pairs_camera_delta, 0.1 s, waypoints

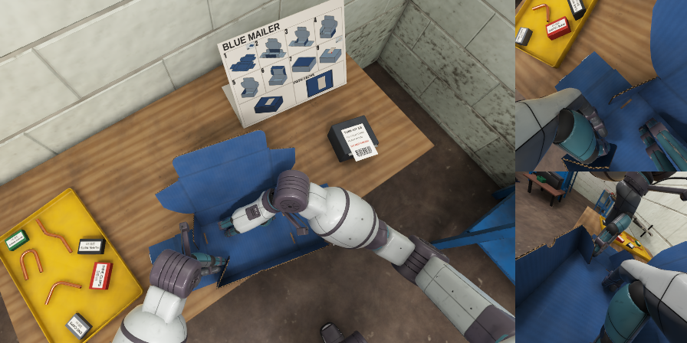R -27 162 958, -4 27 96, -95 29 -12, 119, tips 22 -11 151, 30 130 153, 6 130 155. L -117 263 890, 65 12 75, 73 -37 -57, 5, tips 22 -45 153, 30 -71 154, 6 -70 154. Base. Camera 978, 0 -33 -94

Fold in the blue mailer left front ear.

R: position x=+0 y=+1 z=+6 rotation rx=+0.0 ry=+0.4 rz=-0.3 grip=-1 thumb thumb_x=+0 thumb_y=+3 thumb_z=+1 index index_x=+0 index_y=+0 index_z=+0 middle middle_x=+0 middle_y=+1 middle_z=+0 | L: position x=+0 y=+1 z=+1 rotation rx=+0.2 ry=+0.3 rz=-0.6 grip=+1 thumb thumb_x=-1 thumb_y=+1 thumb_z=+0 index index_x=+0 index_y=+0 index_z=+1 | base forward=+0 left=+0 turn_left=+0.0
